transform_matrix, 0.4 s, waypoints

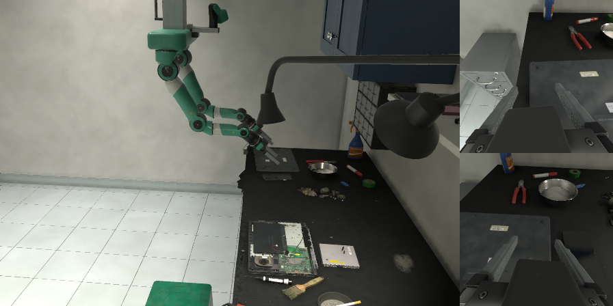R 560 -149 822, 75 10 -65, 7 -99 -8, 80. L 540 140 821, 76 1 -65, 7 -100 7, 80. Base. Camera 402 -2276 1652, -4 93 -36, 100 5 3
right matrix: 0.658 0.066 0.750 0.560 -0.014 -0.995 0.099 -0.149 0.753 -0.076 -0.654 0.822; gripper: 0.080
left matrix: 0.650 0.068 0.757 0.540 0.098 -0.995 0.006 0.140 0.754 0.070 -0.653 0.821; gripper: 0.080
base: 0.000 0.000 0.000

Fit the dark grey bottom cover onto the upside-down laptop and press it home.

right matrix: 0.658 0.070 0.750 0.568 -0.011 -0.995 0.102 -0.153 0.753 -0.075 -0.654 0.783
left matrix: 0.649 0.074 0.757 0.552 0.101 -0.995 0.011 0.129 0.754 0.069 -0.653 0.784
base: 0.000 0.001 0.000
